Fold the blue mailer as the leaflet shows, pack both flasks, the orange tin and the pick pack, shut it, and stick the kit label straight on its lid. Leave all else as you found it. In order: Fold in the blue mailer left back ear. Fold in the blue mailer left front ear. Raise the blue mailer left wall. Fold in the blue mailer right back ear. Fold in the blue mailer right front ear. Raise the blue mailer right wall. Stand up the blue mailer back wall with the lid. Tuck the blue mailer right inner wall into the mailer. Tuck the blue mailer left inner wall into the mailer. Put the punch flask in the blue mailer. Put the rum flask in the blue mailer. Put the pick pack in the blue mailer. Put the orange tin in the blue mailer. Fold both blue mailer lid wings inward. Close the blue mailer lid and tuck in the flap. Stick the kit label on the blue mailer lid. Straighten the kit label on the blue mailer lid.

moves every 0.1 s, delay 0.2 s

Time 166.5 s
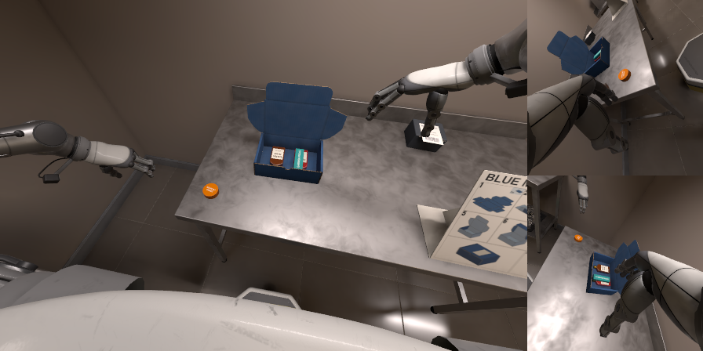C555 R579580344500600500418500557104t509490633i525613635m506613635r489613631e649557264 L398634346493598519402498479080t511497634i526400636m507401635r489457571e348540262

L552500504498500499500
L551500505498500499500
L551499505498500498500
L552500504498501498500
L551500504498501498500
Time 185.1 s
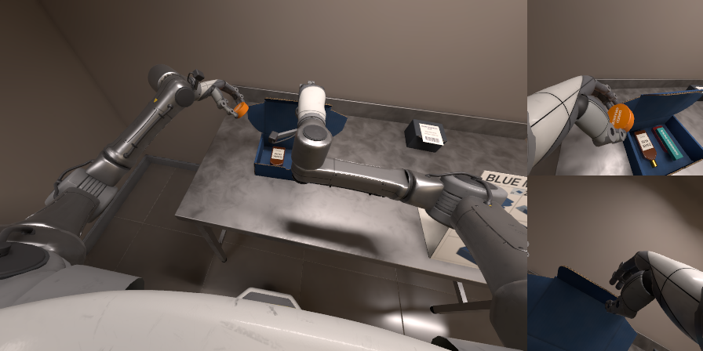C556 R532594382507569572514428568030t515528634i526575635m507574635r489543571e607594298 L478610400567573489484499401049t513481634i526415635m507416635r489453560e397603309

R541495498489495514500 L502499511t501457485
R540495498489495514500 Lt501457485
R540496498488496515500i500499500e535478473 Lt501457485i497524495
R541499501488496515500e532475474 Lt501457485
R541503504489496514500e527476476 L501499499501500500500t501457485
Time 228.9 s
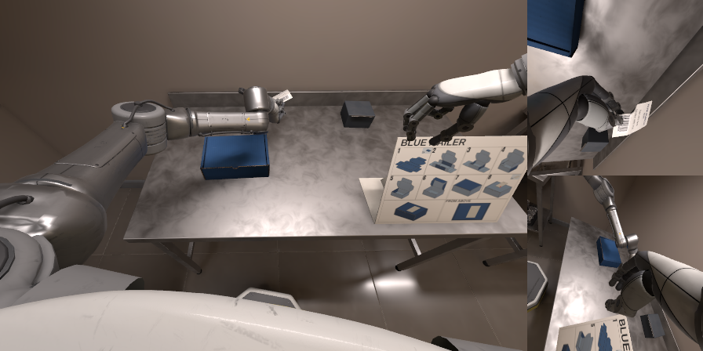C556 R586577330499600500413499549027t515529634i525572635m507572635r489543572e654520239 L517630434551509585497401512000t518455635i525443635m507444635r489455562e436578340

Lt499492498 B476522551
Lt499492498 B483516538
Lt499493498 B489510524
Lt499493498
Lt499493497
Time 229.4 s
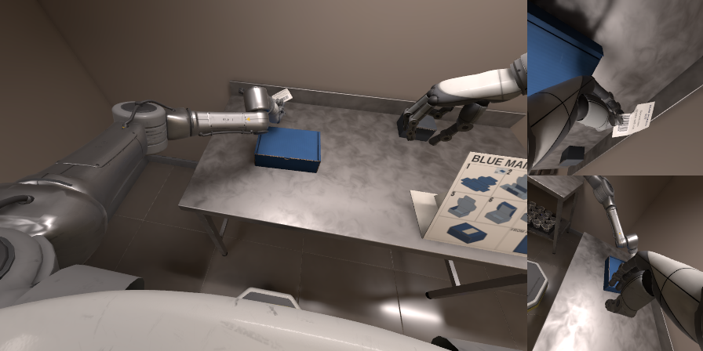C555 R587577330500600500413500549027t515529634i525572635m507572635r489543572e653520243 L518630435552509585497401512000t518455635i526443635m507444635r489455562e433579339

Lt499493497
Lt498493498
Lt498493498
Lt498492498
Lt498492498
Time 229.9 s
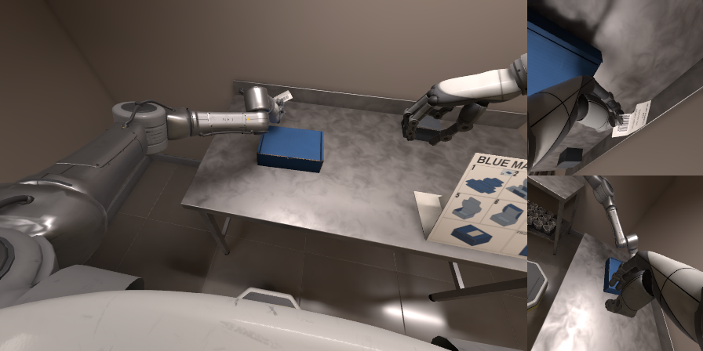C556 R586577330499600500413499549027t515529634i525572635m507572635r489543572e650520243 L517630434551509585497401512000t518455635i526443635m507444635r489455562e430578337

Lt498493498
Lt498493497
Lt498493497
R498499499t500501500m500499500 Lt498493497
R492507511499502498500t500502500 L498498485499503503500t498493498
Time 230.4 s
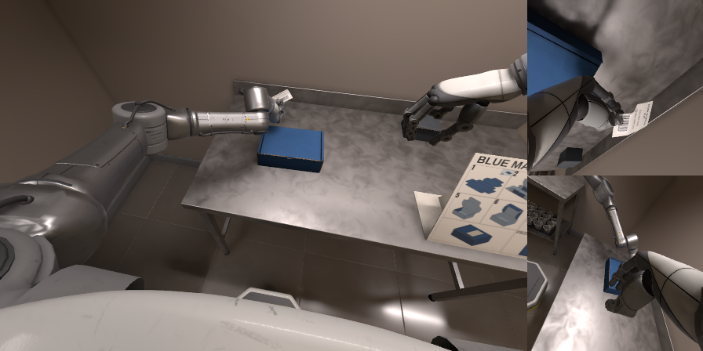C556 R586577330499600500413499549027t515529634i525572635m507572635r489543572e651520243 L517630434551509585497401512000t518455635i526443635m507444635r489455562e430578337

R484520528497504497500t501512497i500496499m500495498r500500498 L499498467498508507500t498493498
R478528539496506496500t500502500i500499500m500498500r500500499 L500499457497511509500t498493498
R477530542497507495500t500505499i500498500m500497500 L500499455496512510500t498492498
R477530542497506494500t499495501i500502501m500502501r500500501 L500498453496512510500t498492498
R477529540497506495500i500500501e478518555 L501497452496512510500t498493498
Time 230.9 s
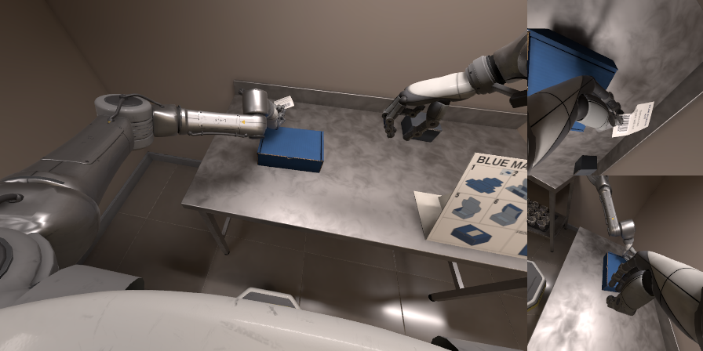C556 R581586342503600495416505554018t516535633i525570635m507569635r489543571e649524256 L518630421559517579508401515000t518455635i526443635m507444635r489455562e424574337

R477529540498507495500t499497501m500501500e474516553 L501498452496512510500t498493497
R478530541498507495500i500499500 L501497452496513511500t498493497
R478530541498506494500 L501499453495513511500t498493497
R478530541498506494500 L501499454495512510500t498493498
R477530542498506495500 L502499466497509507500t498493498
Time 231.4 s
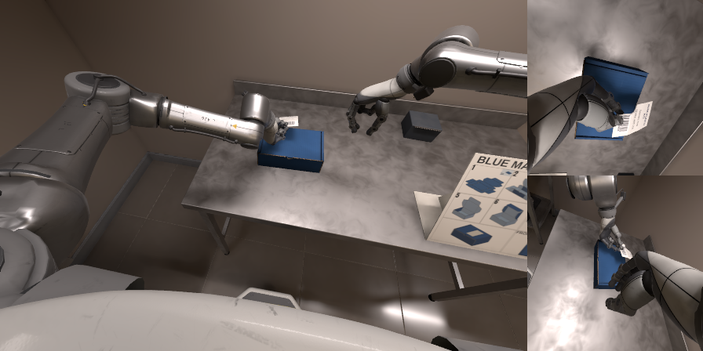C556 R570602364511599487424517563022t515532634i525570636m507570635r489543571e638533283 L519630396570533563530406517000t518455635i526443635m507444635r489455562e416563338

R478530541497507495500 L501499484t498493498
R478530541497507495500e453519541 L500499496499501502500t498492498
R478530542498506495500e448519539 Lt498493498
R478530542498506494500 Lt498493497
R478529540498506494500 Lt497493497
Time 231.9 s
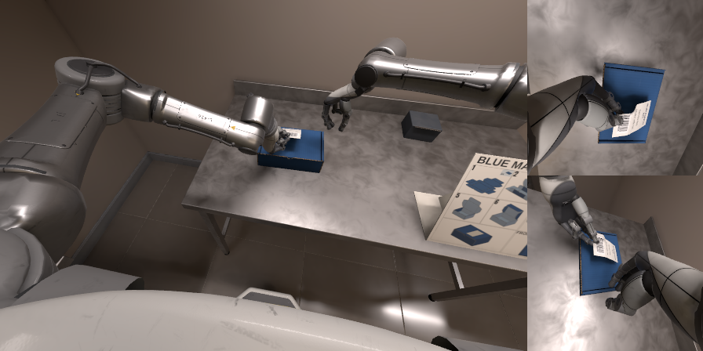C556 R559618385518596478434528569022t515532634i525570636m507570635r489543571e618543305 L520630385572542555539410517000t518455635i526443635m507444635r489455562e416557339

R484520528499505496500 Lt497493497
R492509512 Lt497493498
Lt497492498
Lt498493498i499503499m500502499
Lt498494498i499502499
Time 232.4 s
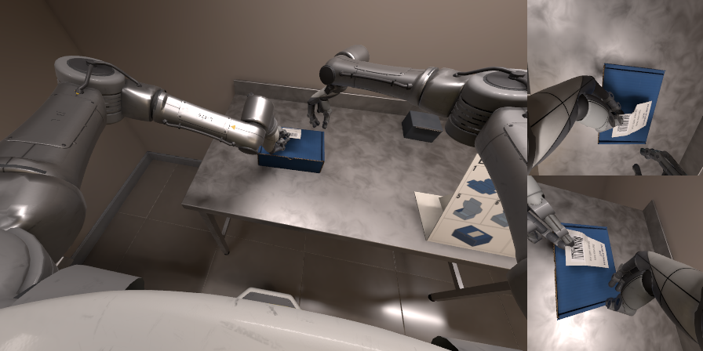C556 R553628399522594472441535573022t515532634i525570636m507570635r489543572e595551317 L520630384572542555539410517000t517455635i525443635m507444635r489455562e417557338

Lt498495498r500500501
Lt498495498
R499499499 L500500500t498495498i500503499r500500502
Lt498495498
Lt498495498
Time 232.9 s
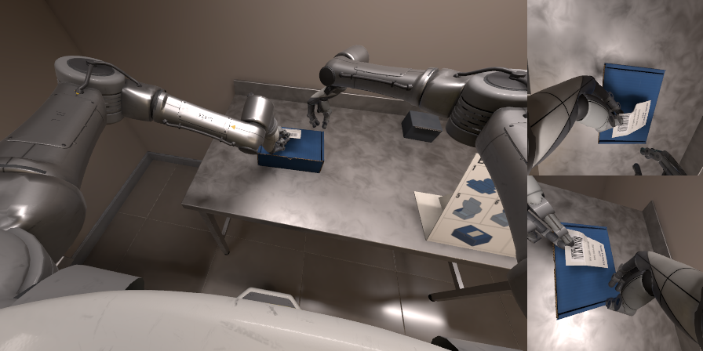C556 R552628399522594473441535573022t515532634i525570636m507570635r489543572e595551318 L520630385572542555540410517000t518455635i525443635m507444635r489455563e417557339

Lt498495498
Lt498494498
R496500499 Lt498494498
R485501501 L502501500502500500500t498494498
R475501503 L504502500503500500500t498494498
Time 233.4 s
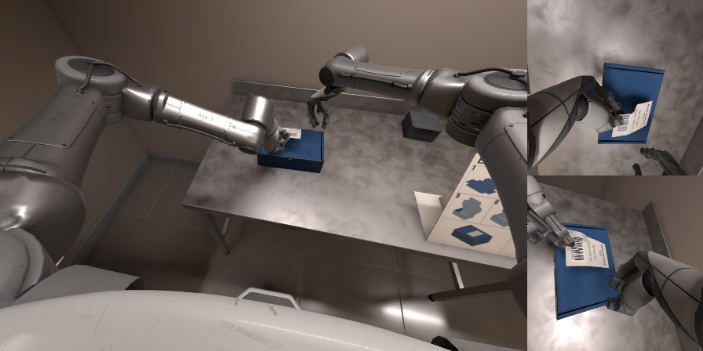C556 R552628400522594473441534573022t515532634i525570636m507570635r489543572e595551318 L520630385572542555540410517000t518456634i526443635m507444635r489455564e417557339

R471501504 L504504500503499501500t498494498
R470501504 L504503500503499501500t498494498
R470501503e468504509 L504503500503499501500t498494498
R474502502e471502506 L504503500t498495498
R485504501e480506503 L503506499t498495498
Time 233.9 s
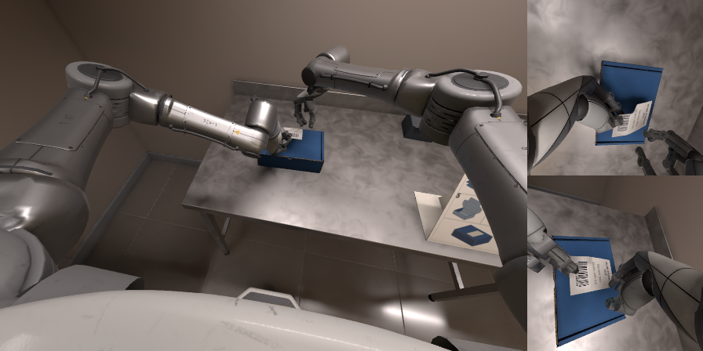C556 R539630402522594473441535573022t515532634i525570636m507570635r489543572e585554321 L522632386571540557540410513000t518456634i526443635m507444635r489455564e419560339

R495506499e489509501 L501508499499500500500t498495498
R501508498e493509500 L500510499497500501500t498494499
R501508498 L501509499497500501500t498494499
R501508498 L501508499497500501500t498494499
R500507498 L500508499497500501500t498495498
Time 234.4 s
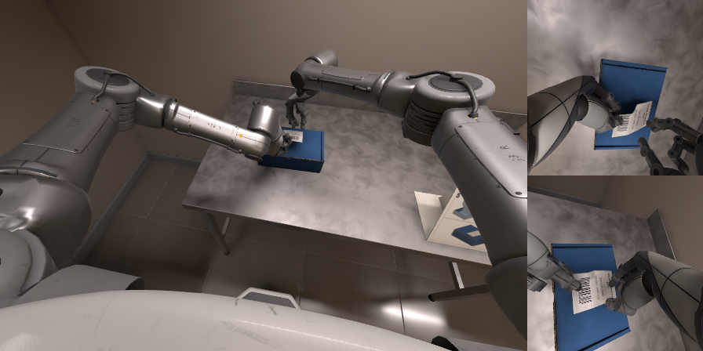C556 R533633403522594473441535573022t515532634i525570636m507570635r489543572e578555322 L523636386571542557541410515000t517456635i526443635m507444635r489455564e421562339

R500507498 L500504499t498495498
R501509497 Lt498495498
R501510497 Lt498495498
R501510498 Lt498495498
R500509498 Lt498495498
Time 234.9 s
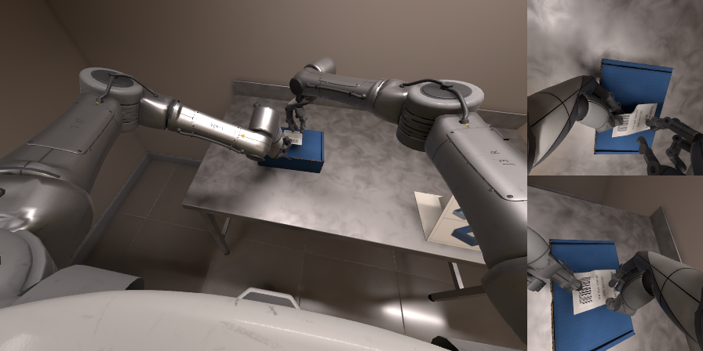C556 R534638403522594473441535573022t515532634i525570636m507570635r489543572e577558322 L523639386570544555542411518000t518455635i526443635m507444635r489455564e422563339

R500508498 Lt498495499
Lt498495499
Lt498495498
Lt498495498
Lt498495498
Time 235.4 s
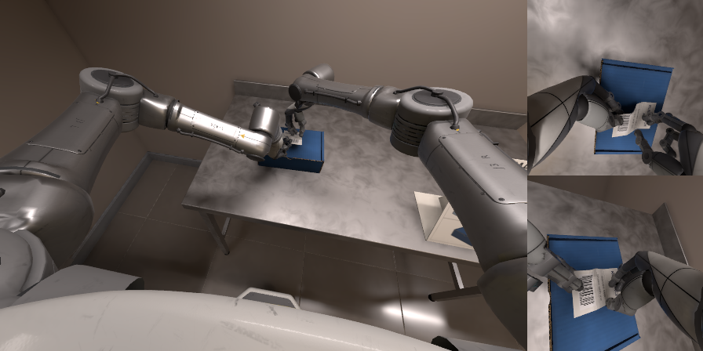C556 R533642403522594473441535573022t515532634i525570636m507570635r489543572e575562322 L523639386570544555542411518000t517456635i526443635m507444635r489455564e422563339

Lt498495498
Lt498495498
R501498497 L500499498t498495499
Lt499494499
Lt499494498
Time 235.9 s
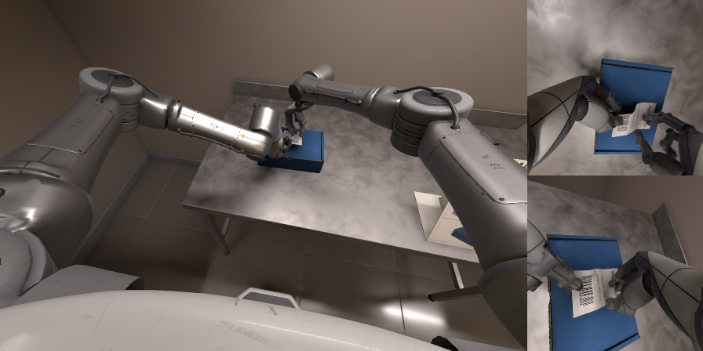C556 R534642403522594473441534573022t515532634i525570636m507570635r489543572e575562322 L523639386570544555542411518000t517456634i526443635m507444635r489455564e422563339

Lt498495498
Lt498495498i499503499
Lt498494498r500501500
R501501498 Lt499486495i498507497m499506497
R501503498 Lt501476490i497512495m499511494
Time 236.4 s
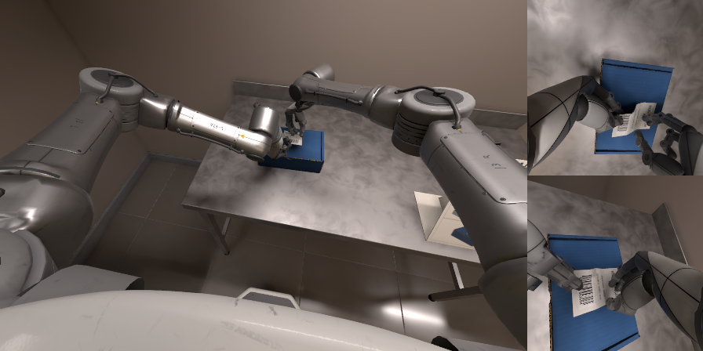C556 R534642403522594473441534573022t515532634i525570636m507570635r489543572e576561322 L523639386570544555542411518000t518456634i526443635m507444635r489455564e422563339

R501505497 Lt502470486i496515493m498513492r500499498
R500506498 Lt501473488i497513494m499512494
R501506497 Lt500488496i499506498m500505498r500500499
L501499499t500501500i501500500m501499500r500501502
Ri501503501 Lt500501500i500499500m499499500r500501502
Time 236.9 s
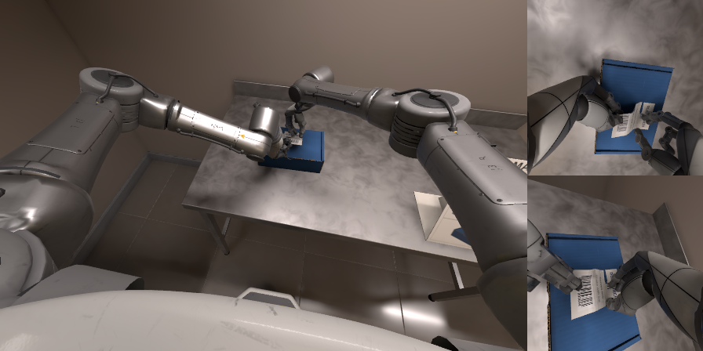C556 R533644403521594474441534573020t515532634i525567635m506568634r489543572e575563322 L523639386570544555542411518000t518454634i526444635m508445635r489454563e422563340

Ri501504501m501501501 Lt500501500i499499500m500499500
Ri501505502 Lt500501500i499499500m500498500
Ri501506502m500502502 Lt500502500i500498500m500497500
Lt499506500i500494500m500492500r500500501
Ri501507502m500503502 Lt499509499i500489499m500488500r500501504
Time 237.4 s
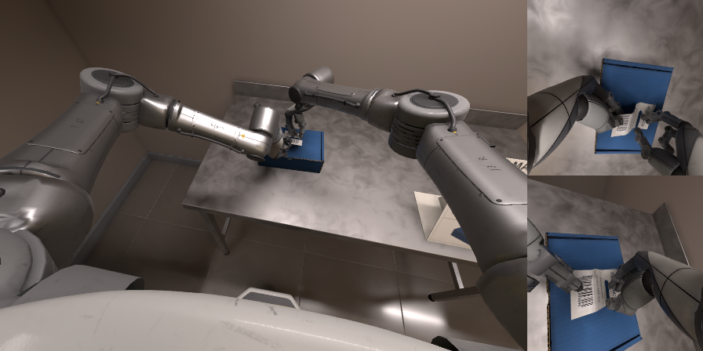C556 R534644403521594474441534573019t515532634i525566635m507568635r489543572e575563322 L523639386570544555542411518000t517456635i525441635m507443635r489455564e422563340

Ri502508502 Lt498510500i500486499m499485500r500501505
Li500492500m499487500r500501505
Ri502508502m500504501 Li500498501m499491500
Ri501509502 Li500503501
Rm500504501 Lr500500501
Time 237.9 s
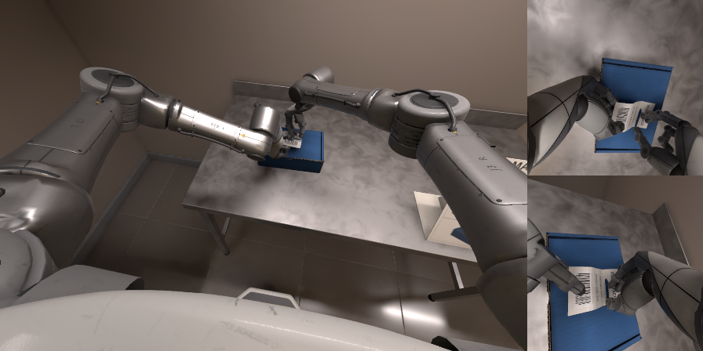C555 R534644403521594474441534573020t515532634i526567635m507568635r489543572e575563322 L523639386571544555542411518022t516467634i526427635m506430634r489457570e423563340

Ri501509502 Lm500495501
Ri501510502 L498502497m500496502
Rm500504501 L498501495
L498501493
Ri501511502 L499501493m501499501
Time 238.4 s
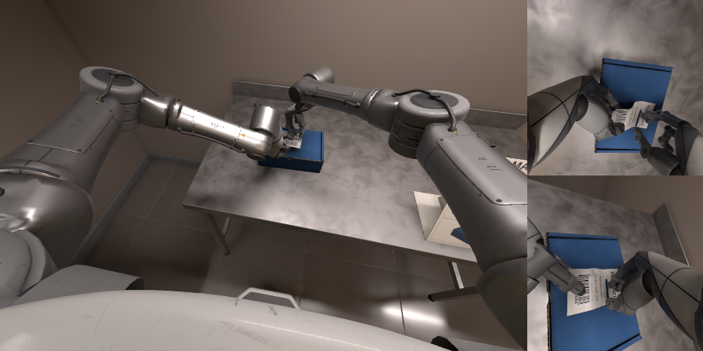C555 R534644403521594474441534573020t515532634i525568635m507569635r489543572e575563322 L523639386570545555542411518023t515468635i526430636m506427635r489457571e423562340

L499500492
Ri502512502 L498500491i499504499m501500501
L498500490i499505498
Ri502513503m501505502 L498499489i498506498m500501500
Ri502514503 L498499489i498507498
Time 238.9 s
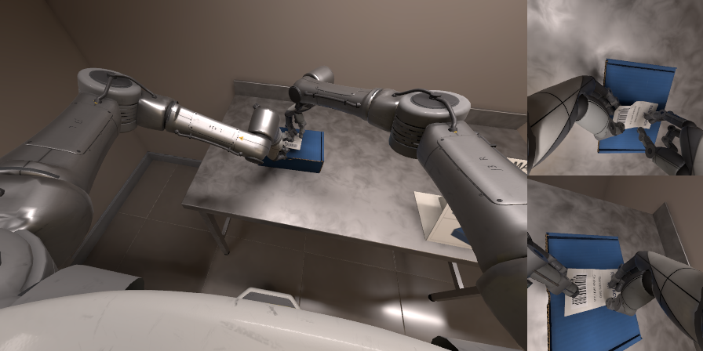C556 R533644403521594474441534573020t515532634i525567634m507569635r489543572e575563322 L522639383570544556542411517024t515468635i527427637m507428636r489457571e421563339

Ri501514503 L498499490i498507498e496505498
Rm500505502 L498499491m499502499
Ri501514503 L497498490i499507497
L498498492
hold
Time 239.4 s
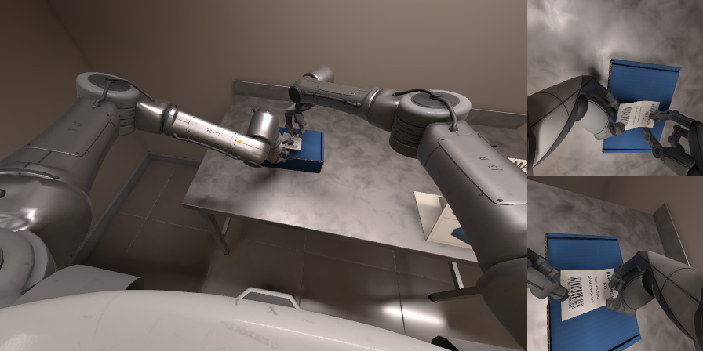C556 R533643403521594474441534573021t515532634i526568635m507570635r489543572e575563322 L522639380571544555542411517022t515468635i526429636m507430636r489457571e420564339

hold
Ri501514503m500503502
Li499503499
Ri501514502m499502501
R501505495 L500500500i499502500
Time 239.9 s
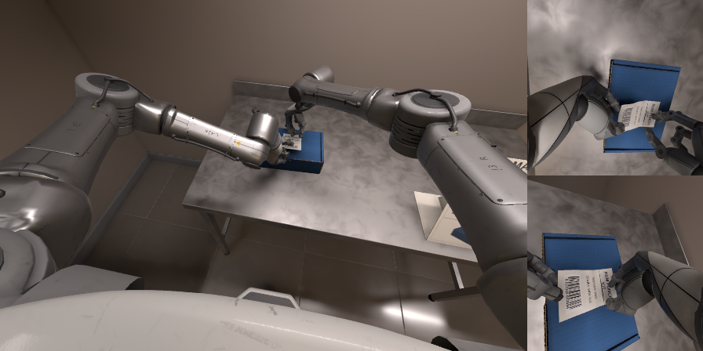C555 R533643403521594474441534573022t515532634i525569636m507571636r489543572e575563322 L522639379571544555542411517021t515468635i526432634m506430635r489457571e419565339

R501504490 L500502503
R500504486i502514502m500501501
R498505483m501499500e510498498 L501500501i500499501
R497506481i503509501m501497499 Li500498501
R497506481i503507501 Li501497501m501499501
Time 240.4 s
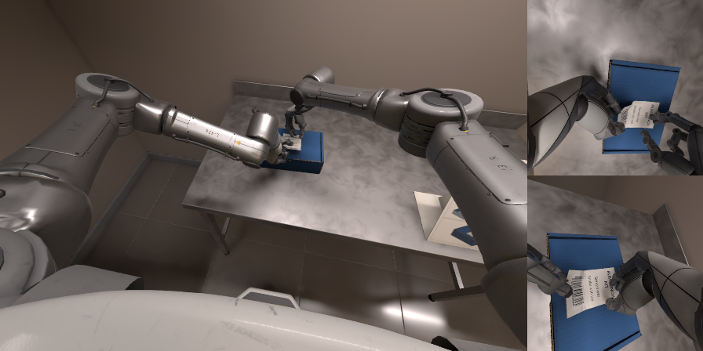C556 R533643400521594474441533574025t515532634i525574636m506572637r489543572e579562321 L522639380571544555542411518019t515468635i525434634m506431635r489457571e419565339

R497506482i503506501
R498506482i503504501 Li501496501
R499507486i502503501
R500509490i502502501 Li501496501
R500509494i502502501 L500500498i501496501
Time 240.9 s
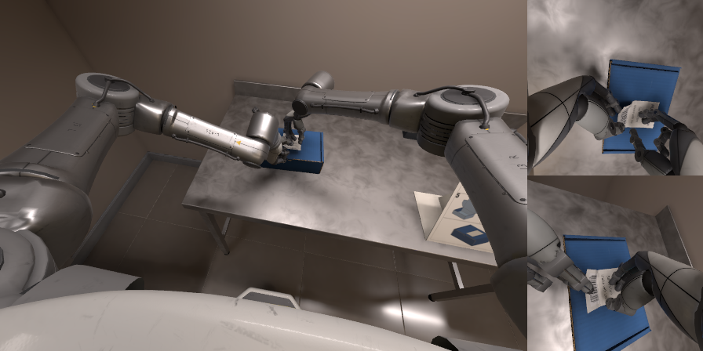C556 R532643393521594475441533574024t515532634i526575636m507570636r489543572e586559320 L522639380570544555542411518020t515468635i525433635m507431636r489457571e420565339

Ri502502501 L500500497m500500499
L500500496i500497500
R502507495i501504502 L499499496
L499499496
L499499495i500501500m499499501
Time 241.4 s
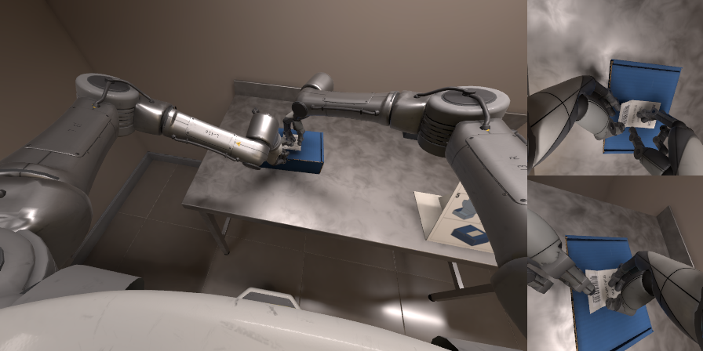C556 R531643393521594475441533574022t515532634i526570635m507570636r489543572e587560320 L522639379570544555542411518022t515468635i526428636m507431635r489457571e420565339

Ri501505501 L499499494i500503499
L499499494
Ri501505501 L500499495i500502500
L501499496i500501500
L501499496
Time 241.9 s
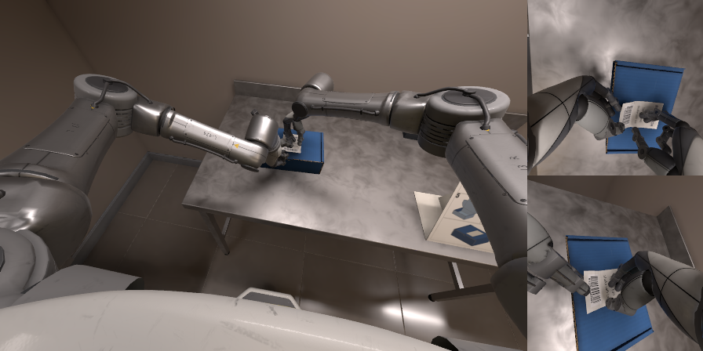C556 R531643393521594475441533573022t515532634i526569636m507570636r489543572e587560320 L521639377571544555542411518022t515468635i526430635m506430636r489457571e419565338

L500499496
L500499497
Ri500506501
hold
hold
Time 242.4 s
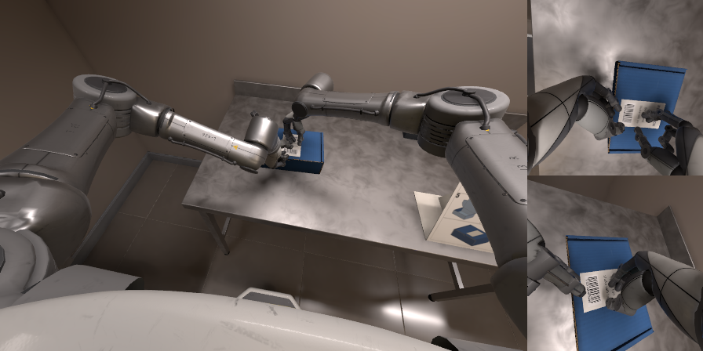C556 R531643393521594474441533573022t515532634i526569635m507570636r489543572e587560320 L521639375570544555542411518021t515468635i526431635m506430636r489457571e418565338

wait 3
Ri501505502 L501500499
hold
Ri502505502
hold
hold
R500507487 L490490488t500502500i500498500m501498500
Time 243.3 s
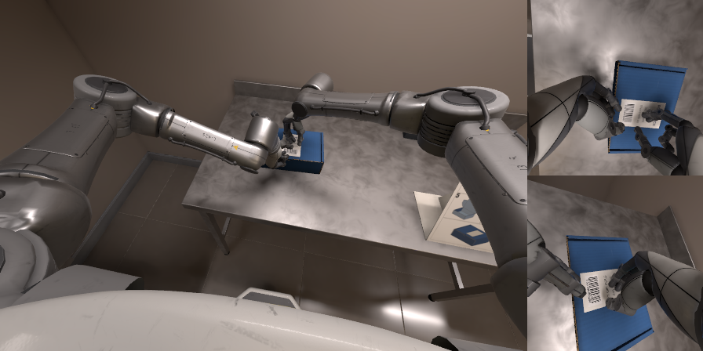C556 R531644393521594474441533573021t515532634i526569636m507570636r489543572e587560320 L521639375570544555542411518021t515468635i526431635m506430636r489457571e418565338

R498507478 L477480479t499505499i500494500m501495499
R496506472 L466475482t499509499i500491500m500492499
R496506473e509499497 L459475491t498510500i500490500m500490500
R502506477i501508502 L456475498t499509500i500492500m500491500
R510505483 L455476500
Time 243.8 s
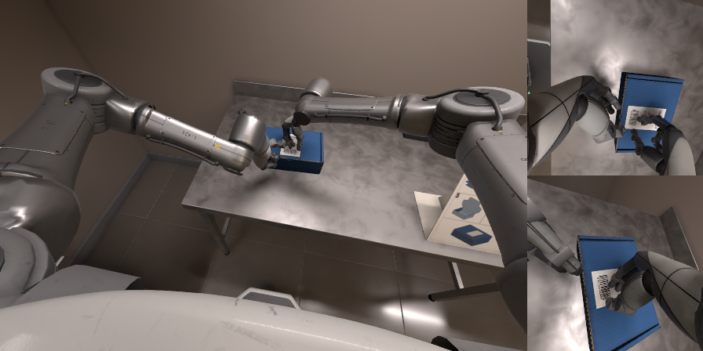C556 R530644385521594475441533574020t515532634i526568635m507569636r489543572e591559319 L511631369570544556542411518034t514475634i526423635m507424635r489457571e409561336

R516505493i501508501 L456476500m500498500
R518506504 L460477500
R515505514 L475485500
R509504519 L491495500
R506503522
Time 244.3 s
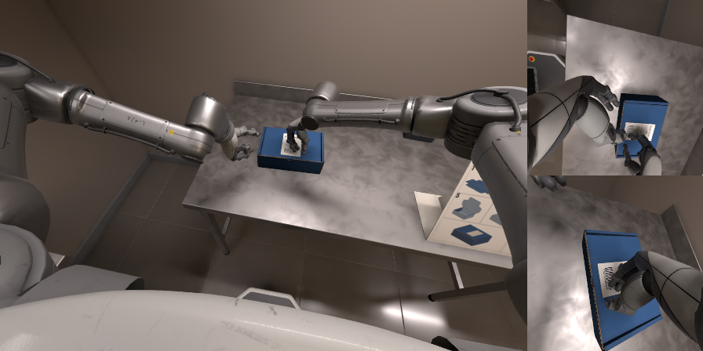C555 R535644383521594474441533573021t515532634i526568635m507569635r489543572e597558317 L489619369571544556542411517048t513481634i526417635m507417635r489457571e388547326

R506503522i501509502
R506502521m500503501
R504502521i501511503
R499502519m499504501
R493502516i501511503m499505501
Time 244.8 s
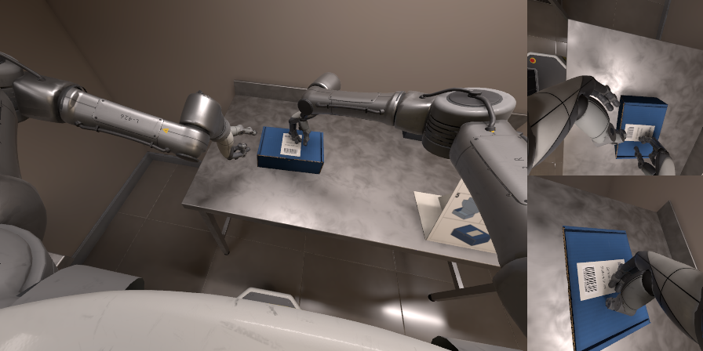C555 R537644394521594473441534573019t515532634i526567634m507567635r489543572e589560320 L488619369570544555542411518048t513481634i526417635m507417635r489457571e386545325

R486503511i501512503
R480503505i502513503m500504501
R478503499i502514503
R479503493m501504502e486500502 L500499499
R485504485i503515503
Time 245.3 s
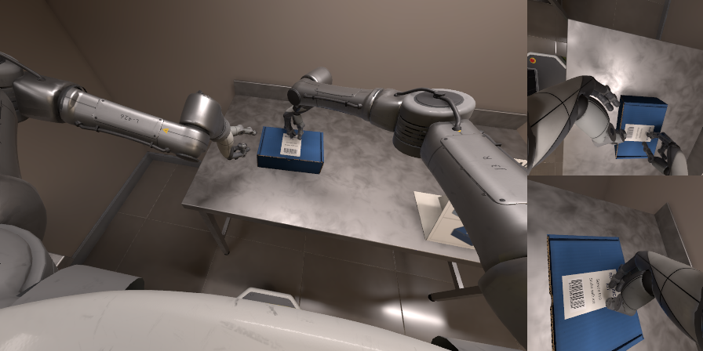C556 R531644401522594473441534573020t515532634i525567635m506569635r489543572e576562322 L488619369570544555542411518048t513481634i526417635m507417635r489457571e386545324

R491505479
R495505475i503514502
R496507473
R497507472i503511501m500499500
R497508472i503509501m500497499
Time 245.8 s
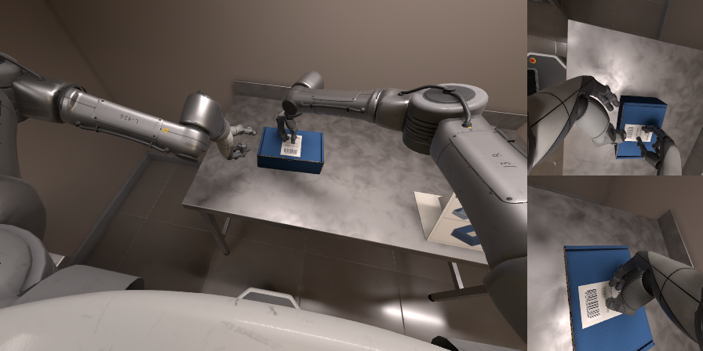C556 R525643394522594475441533574024t515532634i525572636m507573636r489543572e580560322 L487619369571544555542411518048t513481634i526417635m507417635r489457571e386545324

R497508473
R498508474i503506501e508500498
R500507482
R500507490i502505502
hold
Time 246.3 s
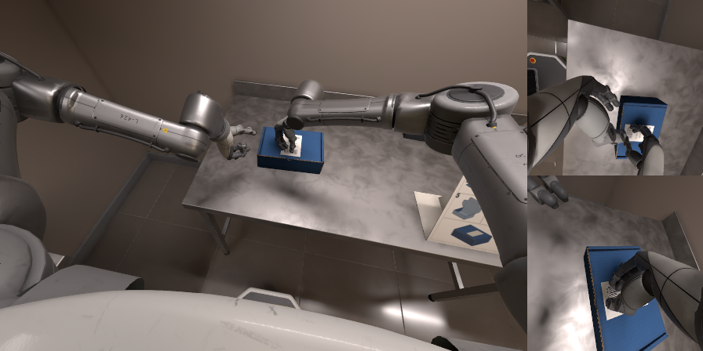C555 R523643383521595475441533574023t515532634i526573635m507570636r489543572e589558320 L487619369571544555542411518048t513481634i526417635m507417635r489457571e386545324

Ri502505502
R502504495i502505502
R502492495
R503478495t500498500i501507501m500501500
R510465495t499495500i499505499m500505500
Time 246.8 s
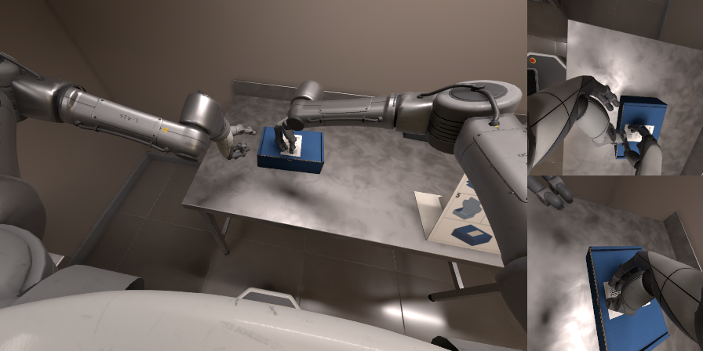C556 R523643382521594474441533573023t515532634i527572636m507570635r489543572e589557320 L487619369570544555542411518048t513481634i526417635m507417635r489457571e386545324

R520461493t499492500i498503498m500508500
R532466490t498490500i498504499m500510500e528477490
R540474487t499491500i499505500m500509500e532479487
R545479486i500504500
R546481486
